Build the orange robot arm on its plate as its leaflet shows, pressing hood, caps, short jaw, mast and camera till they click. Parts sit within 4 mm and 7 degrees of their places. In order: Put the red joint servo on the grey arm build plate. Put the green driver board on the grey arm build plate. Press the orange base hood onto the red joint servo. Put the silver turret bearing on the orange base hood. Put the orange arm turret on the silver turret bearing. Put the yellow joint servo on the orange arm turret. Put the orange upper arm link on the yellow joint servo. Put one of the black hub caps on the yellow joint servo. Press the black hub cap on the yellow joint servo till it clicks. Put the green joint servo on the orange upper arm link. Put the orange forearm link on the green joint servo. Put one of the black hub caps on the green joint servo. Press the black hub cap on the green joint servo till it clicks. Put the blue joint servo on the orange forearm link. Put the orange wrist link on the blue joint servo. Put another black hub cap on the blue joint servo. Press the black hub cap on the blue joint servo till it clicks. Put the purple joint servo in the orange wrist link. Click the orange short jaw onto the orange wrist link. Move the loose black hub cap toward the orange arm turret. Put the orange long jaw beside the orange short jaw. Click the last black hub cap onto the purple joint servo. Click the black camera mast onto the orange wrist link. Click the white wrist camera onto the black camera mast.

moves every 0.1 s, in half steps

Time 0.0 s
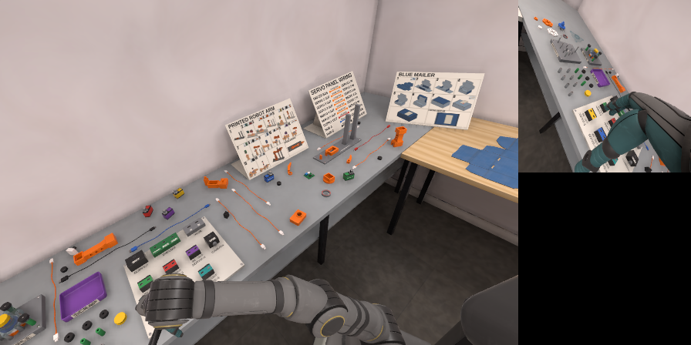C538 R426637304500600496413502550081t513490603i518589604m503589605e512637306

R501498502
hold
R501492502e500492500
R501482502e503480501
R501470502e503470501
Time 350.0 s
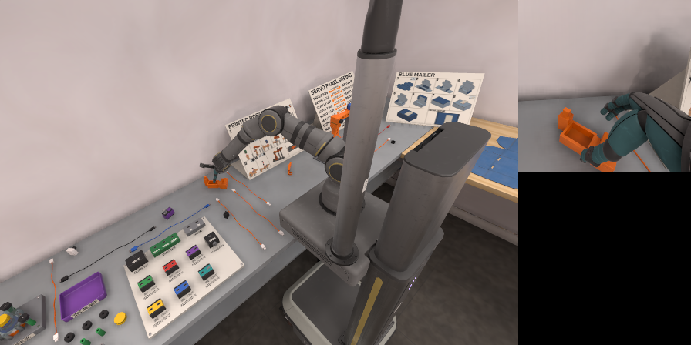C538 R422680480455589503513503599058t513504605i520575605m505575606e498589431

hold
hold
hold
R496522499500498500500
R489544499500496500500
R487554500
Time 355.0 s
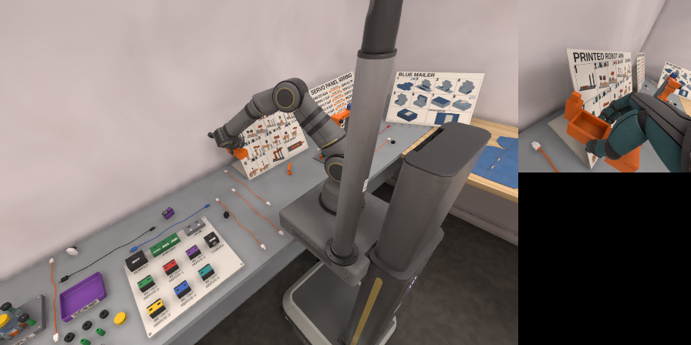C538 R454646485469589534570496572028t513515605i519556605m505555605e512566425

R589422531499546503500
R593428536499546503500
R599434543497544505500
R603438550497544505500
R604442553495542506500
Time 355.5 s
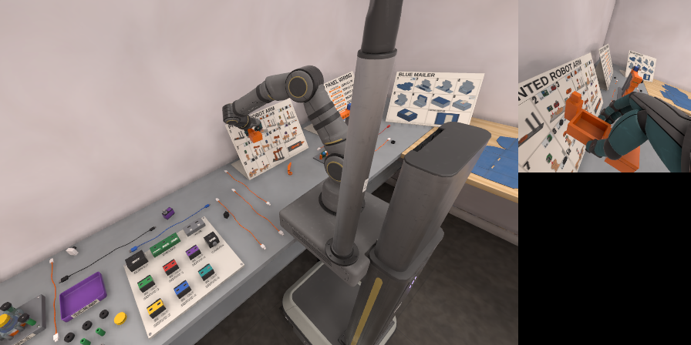C538 R475630493480588542590500544028t513515605i519556605m505555605e522559423

R597448550495538504500
R567464534497526503500
hold
hold
hold
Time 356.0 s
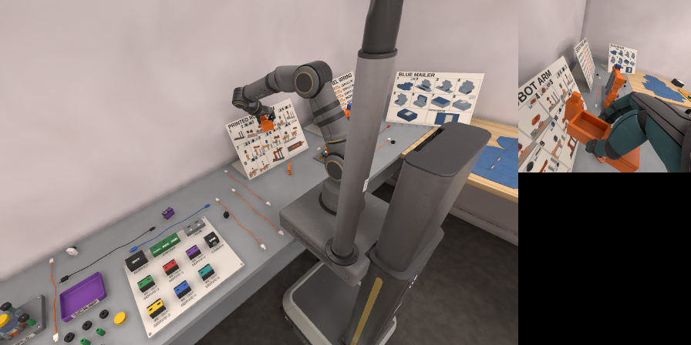C538 R488623499485589544596503527028t513515605i519556605m505555605e526557423

R501500502 B499500500
B493500500
B485500500
B482500500
hold
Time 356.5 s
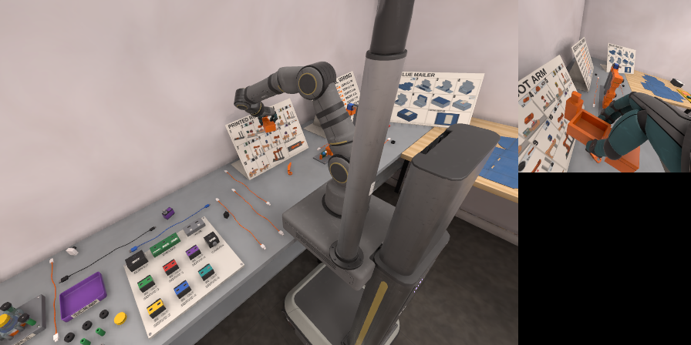C538 R491623495485589544596503527028t513515605i519556605m505555605e529557420

B497493500
B500481500
R502502506498500501500 B500467500
B500455500
B500446500
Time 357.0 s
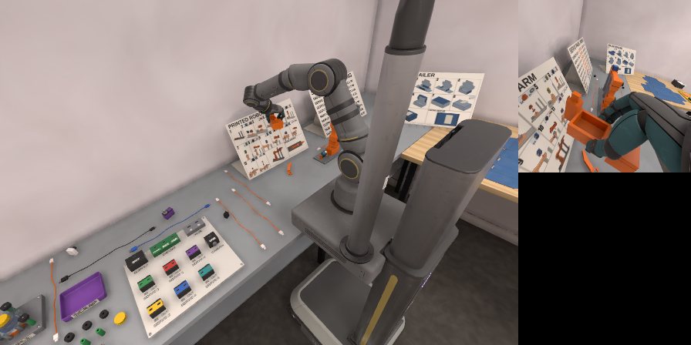C538 R501623502485589543596503527028t513515605i519556605m505555605e539557426

B500439500
B500435501
B500434501
B499437500
B499443500
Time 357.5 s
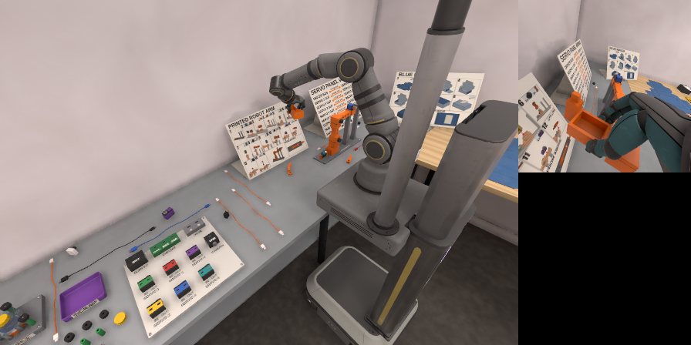C538 R526623522485589543596503527028t513515605i519556605m505555605e564557446

R500498500t501531490i499485495 B500452500
B500463500
B500477500
hold
hold
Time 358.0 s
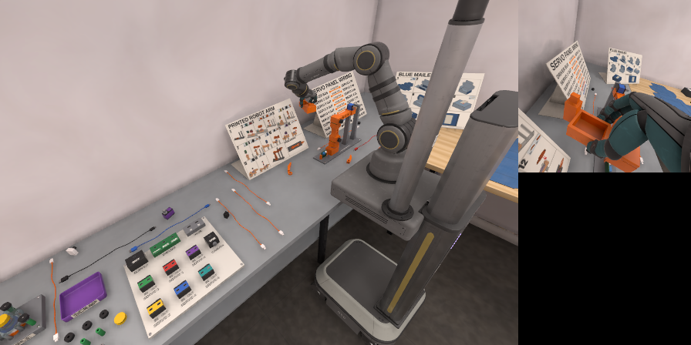C538 R540623532485589543596503527028t511515605i521555605m505556606e577557456

hold
hold
hold
hold
hold
R528498515502516499500
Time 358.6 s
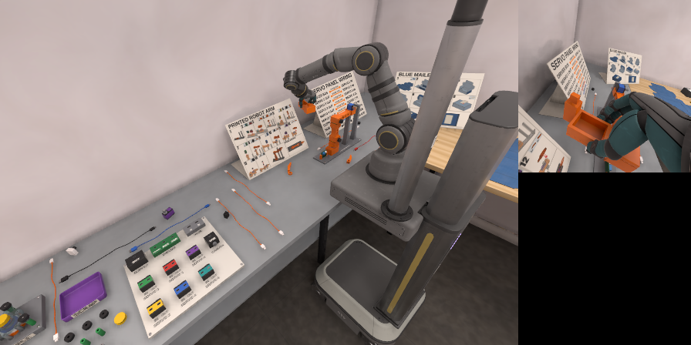C538 R539623532485589543596503527028t511515605i521555605m505556606e577557456

R556496527501532497500t504531490
R585498539501542497500
R597502541501544497500
R605500541504544499500
R606496538502546499500
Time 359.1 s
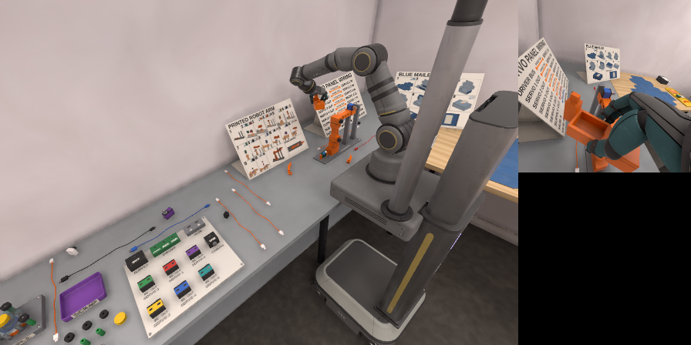C538 R554623538498589546600502502028t512515605i521555605m505556606e578559461

R605492536502546499500
R602490533502544499500
R600490532502544499500
R597490531500544500500
R595494529500544500500
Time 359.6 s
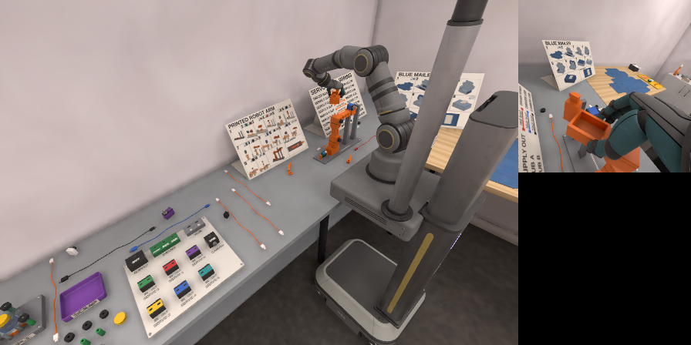C538 R580621546516588545593502464028t512515605i521555605m505556606e582562467

R594498527501544502500
R589504523501544502500
R586510520501546502500
R577520518498544501500t505531490
R568530517498542501500
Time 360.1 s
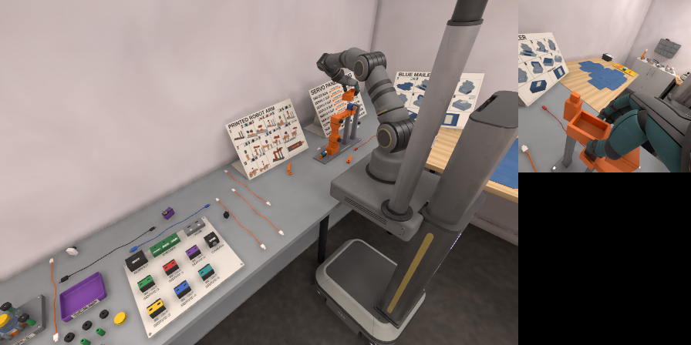C538 R599622550528588538577503436028t512515605i521555605m505556606e586570477

R548536514499536503500
R530536510501528502500
R514524504
R506510500500506500500
hold
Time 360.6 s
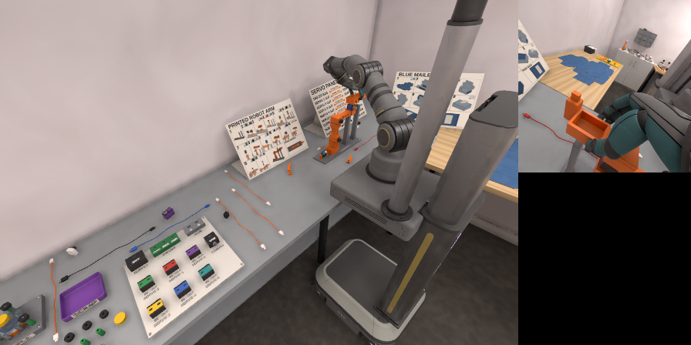C538 R607629553535589530561503421028t514515605i521555605m505555606e588579484

R500498500
hold
R498500501
R500502500
R501506502497498499500
R501508502
R501508502497498499500
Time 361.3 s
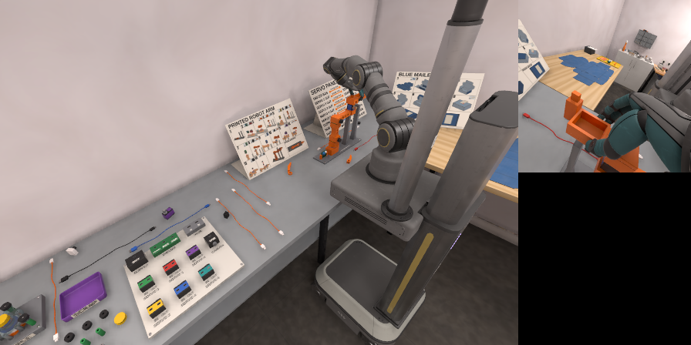C538 R607630553535589529561502421028t514515605i521555605m505555606e588579485

R500504500498498501500
R502502499
R502502499t502531490m499485494
hold
R500504500
